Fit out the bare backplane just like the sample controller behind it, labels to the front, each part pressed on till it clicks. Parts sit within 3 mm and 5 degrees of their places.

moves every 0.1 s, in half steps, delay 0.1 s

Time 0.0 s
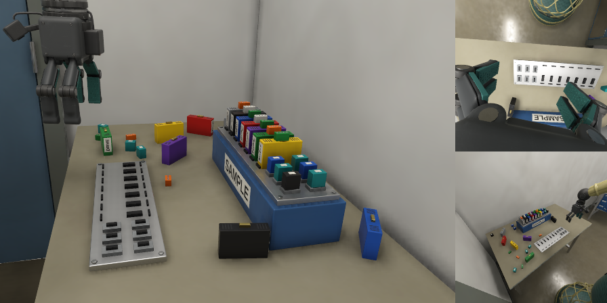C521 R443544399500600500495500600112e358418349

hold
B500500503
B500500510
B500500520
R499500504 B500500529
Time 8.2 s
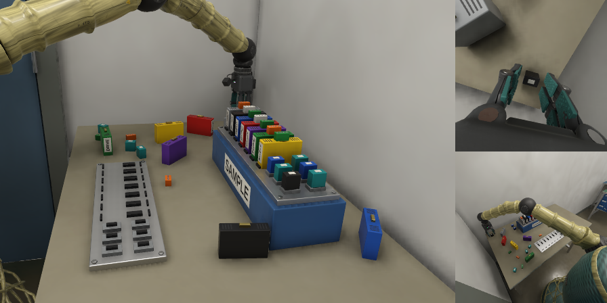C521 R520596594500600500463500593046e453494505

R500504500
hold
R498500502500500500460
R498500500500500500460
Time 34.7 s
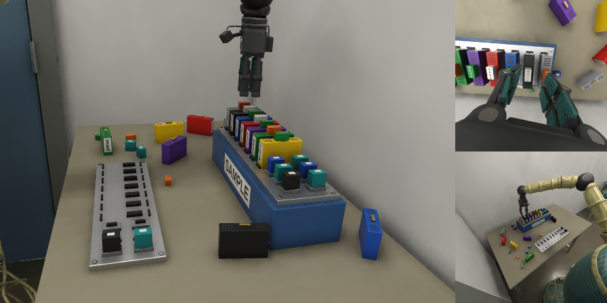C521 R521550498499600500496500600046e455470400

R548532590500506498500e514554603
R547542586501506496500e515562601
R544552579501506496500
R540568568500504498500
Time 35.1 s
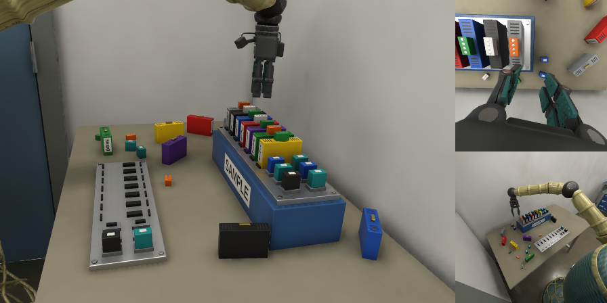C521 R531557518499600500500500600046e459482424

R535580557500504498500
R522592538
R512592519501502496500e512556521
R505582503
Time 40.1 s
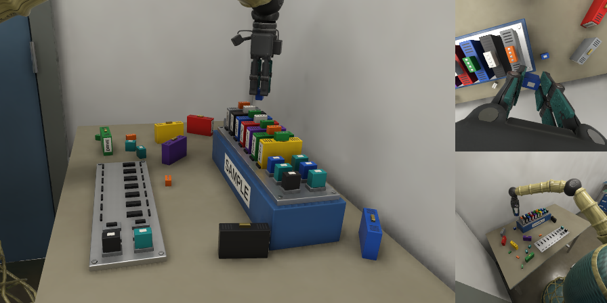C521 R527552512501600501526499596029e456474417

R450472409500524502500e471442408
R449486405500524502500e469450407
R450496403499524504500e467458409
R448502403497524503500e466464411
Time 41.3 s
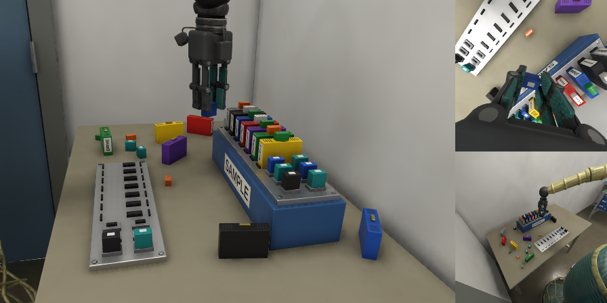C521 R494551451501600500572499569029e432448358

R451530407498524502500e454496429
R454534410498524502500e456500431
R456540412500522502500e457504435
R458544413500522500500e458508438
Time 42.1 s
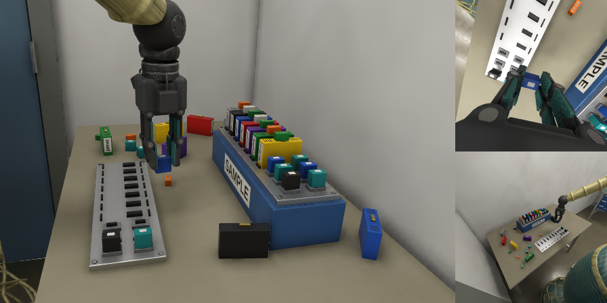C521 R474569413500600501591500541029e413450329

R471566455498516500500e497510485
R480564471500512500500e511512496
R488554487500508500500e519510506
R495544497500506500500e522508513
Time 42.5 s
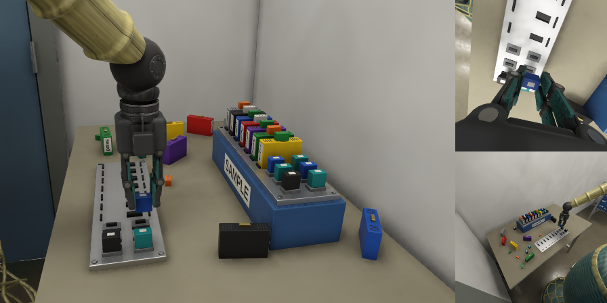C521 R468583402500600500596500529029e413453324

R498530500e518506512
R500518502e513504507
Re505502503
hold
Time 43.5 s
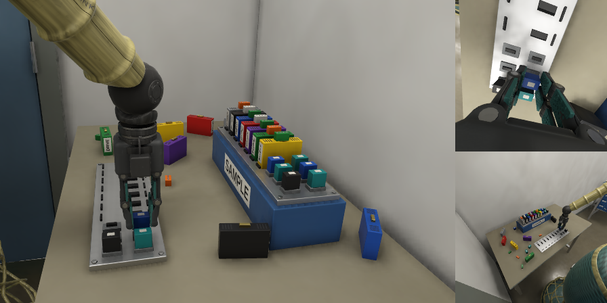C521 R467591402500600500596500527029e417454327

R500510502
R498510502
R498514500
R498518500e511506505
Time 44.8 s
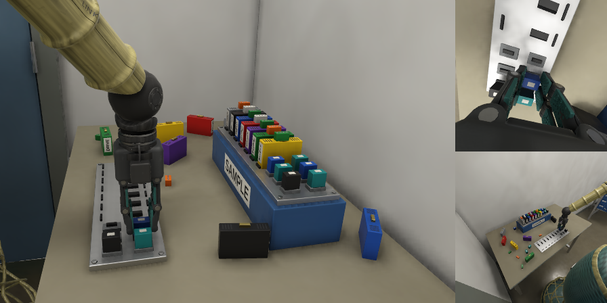C521 R467594402500600500596500527029e419455328

R500502500500500500507
hold
hold
R500502498
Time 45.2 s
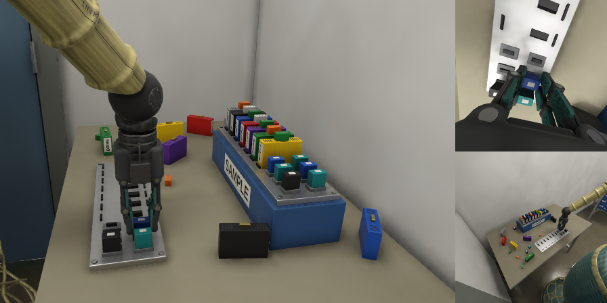C521 R467594402500600501596500527029e419455328

hold
R500496500
R498482502e489498494
R500470502e482494488
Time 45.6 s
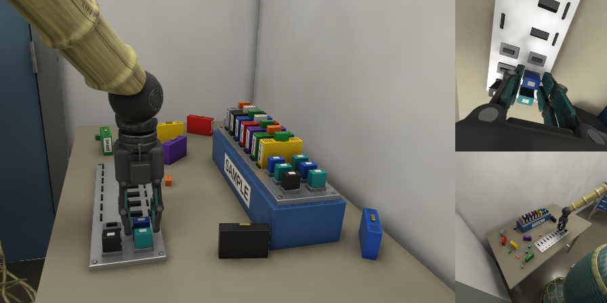C521 R467593402500600500596500527036e419455328

R499466504500496500500e482494490
R499470512500490502500e489496495
R495484532498478502500e508500510
R490496553498466500500e527500526
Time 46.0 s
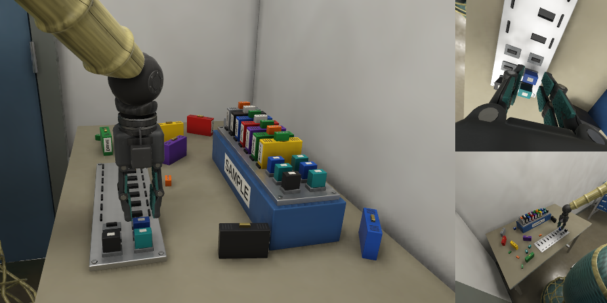C521 R467587404500600500595500532036e415453326

R486502575500456500500e540498542
R480500592500450500506e545498555
R475500603502450500500e549500564
R476500607502450500500e551500568
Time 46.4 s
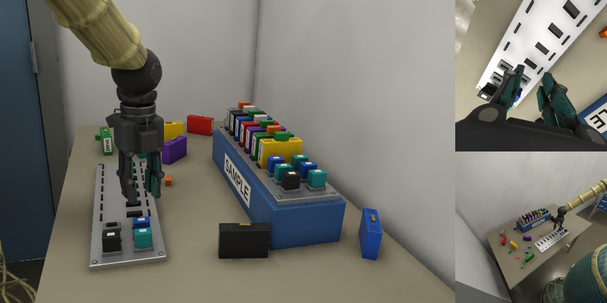C521 R464587421500600499578500562040e423453335

R478500608502450500500e549502574
R478502608502450500500e548506578
R478502608502452500500e548508580
R478502608502452500500e546512580
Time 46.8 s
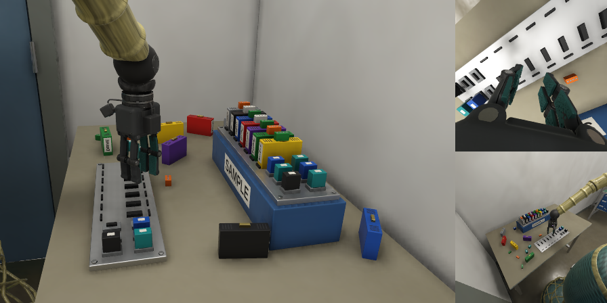C521 R458587444500600499550501587042e433453353

R480502608502452500500e544516581
R480502610502452500500e539518582
R480502610502452500500e537520584
R478502608502450500500e535522583
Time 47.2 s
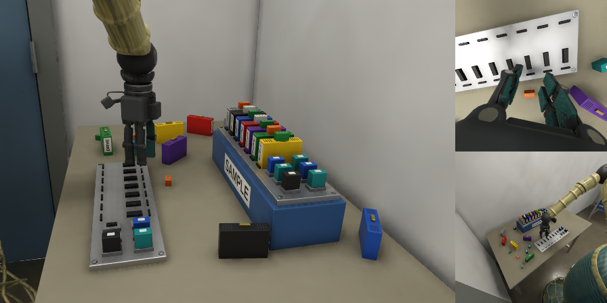C521 R454587468500600499516501599042e443455372

R480502608502450500500e533524583
R483504607502450500500e531528585
R480506600502452500500e526530577
R479506587502456500500e522528568
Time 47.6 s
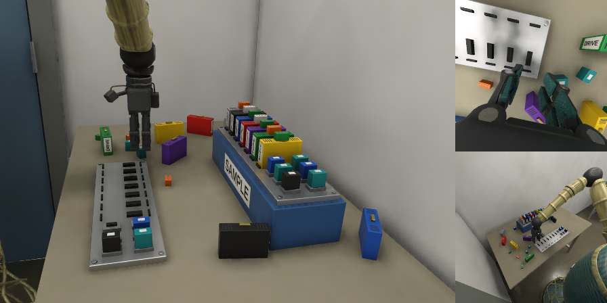C521 R449588491500600499478501598042e450461391

R483506570502462498500e517526555
R488506553502468498500
R493508531502476500500
R499506516502484500500
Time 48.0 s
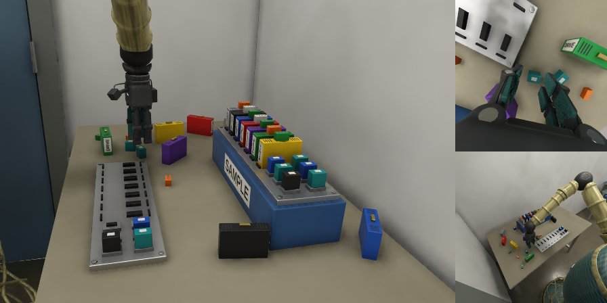C521 R445590505500600500452500588042e453466404

hold
R498500500500498500500
R498500500
hold
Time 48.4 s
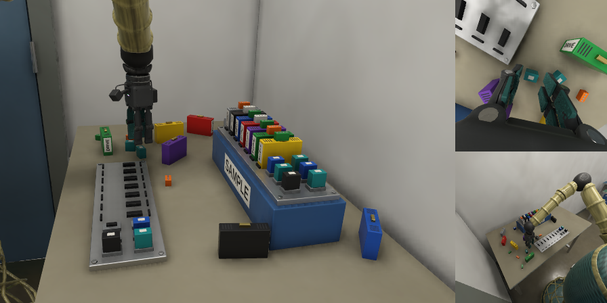C521 R445590506500600500448500585042e454467405

R500502500
R502512500
R504524501
R504532501e510518510
R502532500e510518508
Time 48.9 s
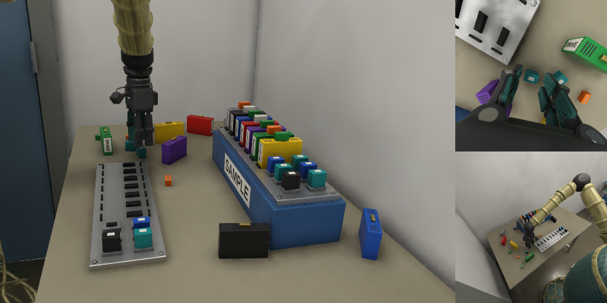C521 R446593506500600500448500585042e455469407

R500524500
R498514500
hold
R500502500
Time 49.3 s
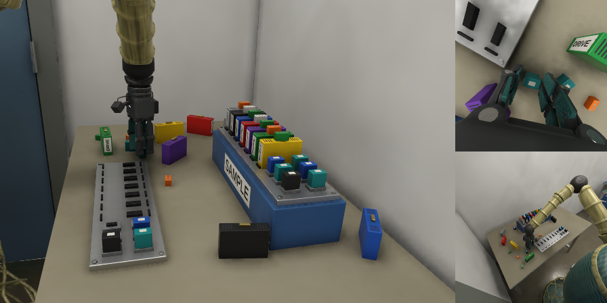C521 R446598506500600500448500585042e456471409

R500500502500498500460
R500500502500498500460
R500500502500500500460
R500500500
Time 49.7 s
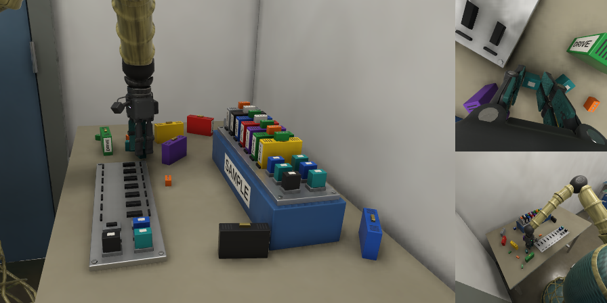C521 R446599507500600500447500585029e456472409

R500498500
R500486500
R500472500
R500462500e493486484
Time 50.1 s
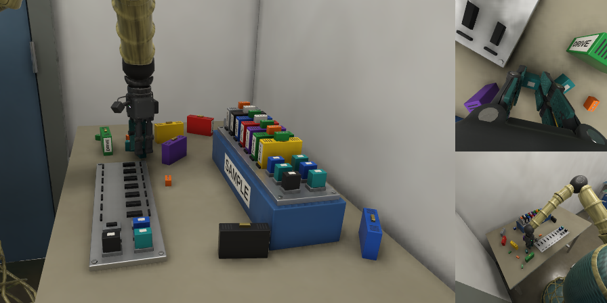C521 R446598507500600500448500585029e456471408

R500460502e493486484
R500476502e494490490
R500492500e498498498
hold
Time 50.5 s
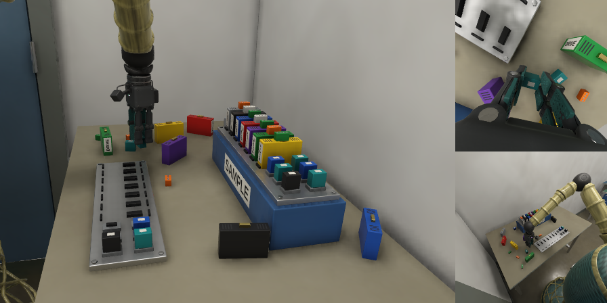C521 R446590507500600500448500585029e454468406

hold
R499496487500492500500
R500490471500484500500
R501486447500476500500e501498439
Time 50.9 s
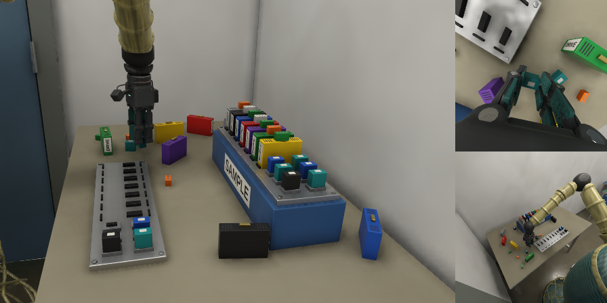C521 R446590506500600500446500584029e454468404

R503486423500470500500e500502414
R507486401500466500500e495504390
R510488390500464500500e492508379
R510492388498464500500e488514379
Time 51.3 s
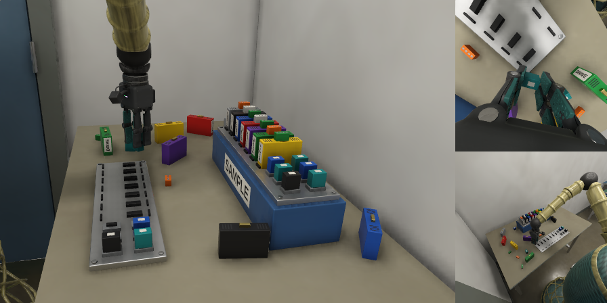C521 R447587490500600500429500570029e454468386

R510494390498466500500e481516381
R506496391498466502500e473516381
R504494388498466502500e467520378
R506496387498466500500e461526377
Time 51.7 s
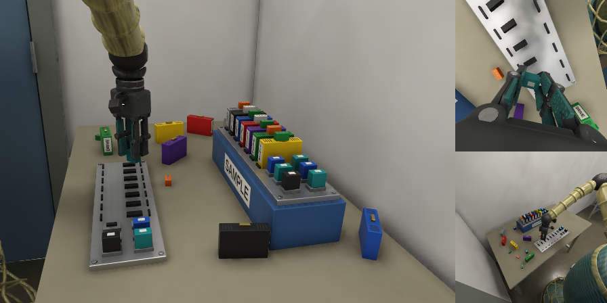C521 R449586466500600501413499549029e450471359

R508498387498466500500e455530378
R508500387498466500500e447536378
R506500387498464500500e439542378
R505500384498464500500e432548381
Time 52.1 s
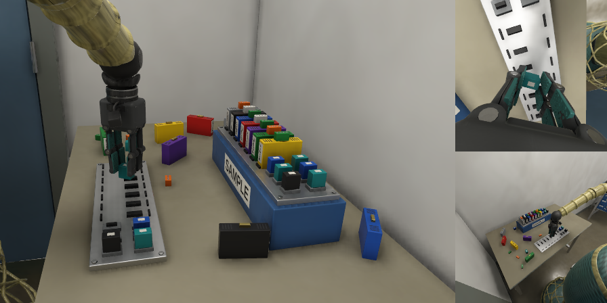C521 R451585444500600501404500528029e440479331

R507500385498466500500e425554385
R509504392498466500500e425560395
R510508400496466499500e430562409
R509508414496470501500e438556427
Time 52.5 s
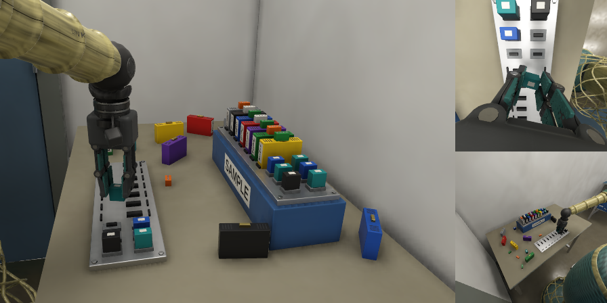C521 R453586416500600502400500498029e424491305

R505510429498474502500
R503512447498478500500
R504512464498482500500
R502514482498488500500
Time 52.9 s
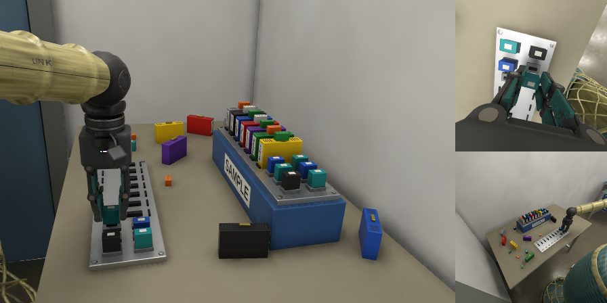C521 R454588401500600501402500478029e412503291

R501514494
R500508500
hold
hold
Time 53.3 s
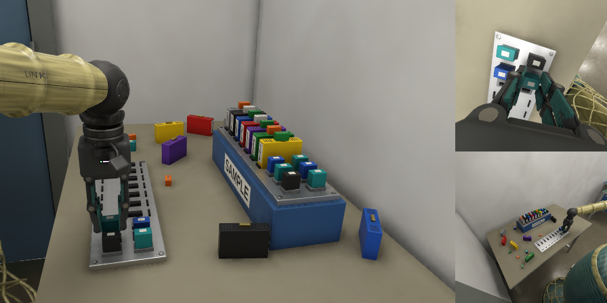C521 R454591398500600500404500473029e411505289

R502500502
R501500504
R499502504
R499504504
R499506504
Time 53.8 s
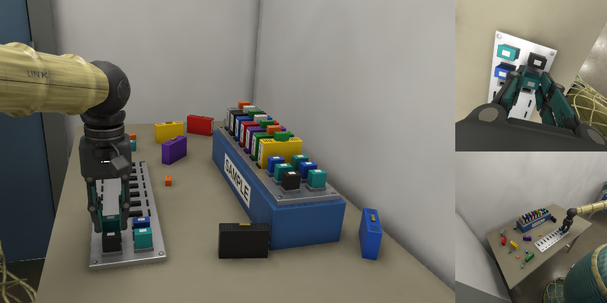C521 R455591398500600500404500473029e411505290

R500510502
R500512500
R500514502
R500516502
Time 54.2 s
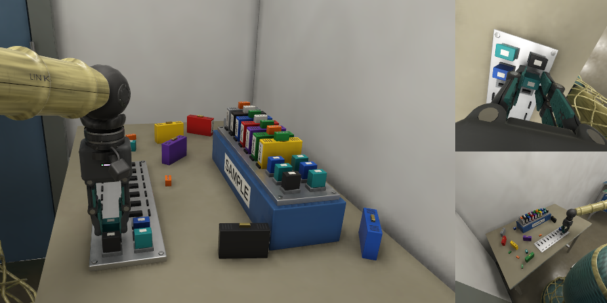C521 R454593399500600500404500473029e412505290

R500518500
R500514500
hold
hold
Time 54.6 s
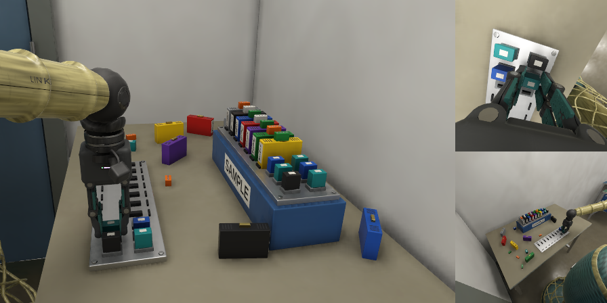C521 R454594399500600500404500473029e412505290

R500506502
R500502502500500500515
R500500502500500500507
hold
R498498500
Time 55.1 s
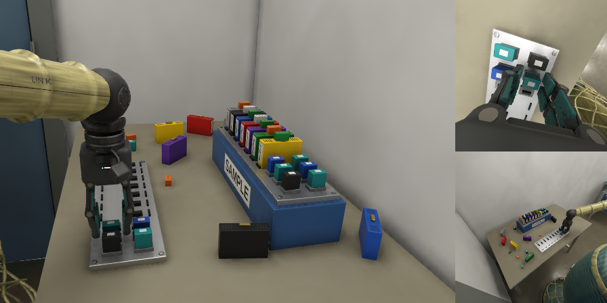C521 R455594399500600500404500473036e413504291

R498496498
R500484500
R500472502e495500497
R498466508
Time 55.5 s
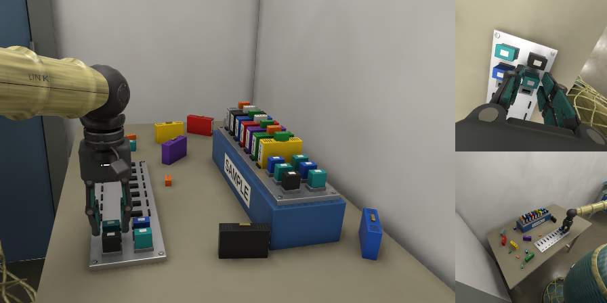C521 R454591399500600500404500473036e412504290

R496470520500502500500
R494482546
R491496570500504500500
R489502590500504500500e573444577
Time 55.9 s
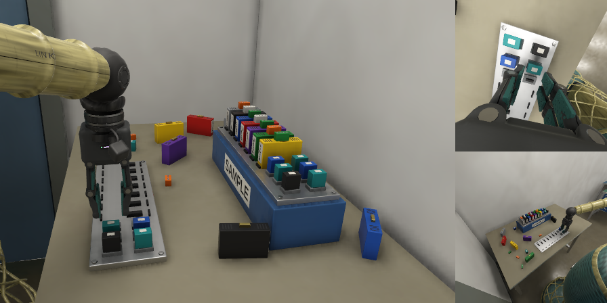C521 R453586405500600500403500474036e415500293

R486500599500504500506e578444591
R484500603502506500500e576448601
R481498606502506500500e571450604
R482496609502504500500e568456609
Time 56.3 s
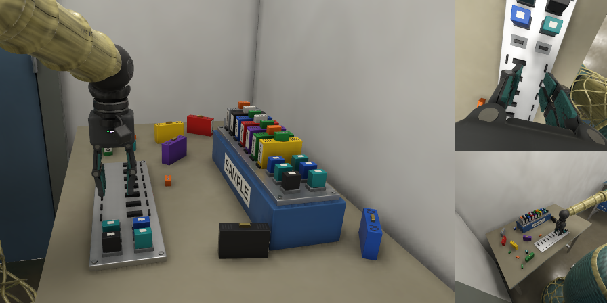C521 R450587426500600499402500478042e431487313

R484496609502504500500e561462612
R487500608502504500500e557470613
R487502604502504500500e551476612
R486502603502504500500e543480610
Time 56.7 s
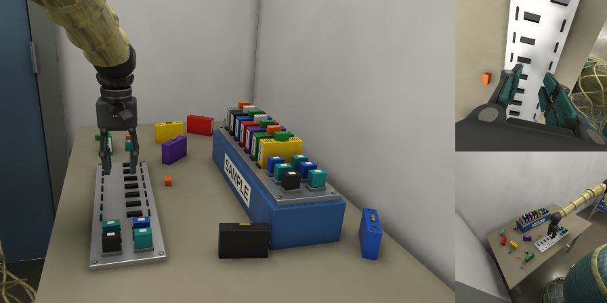C521 R447586450500600499402500481042e444478338

R484502603502504500500e538484609
R485502605502504498500e535488610
R487504606502506498500e531492611
R485504605502506500500e525494610
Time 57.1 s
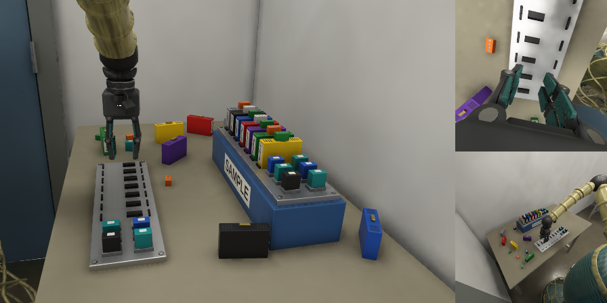C521 R443587472500600499401500484042e453474363

R483504605502504500500e519498609
R483502607502504500500e513500607
R485502605502504500500e509502606
R486504603502504500500e506506602
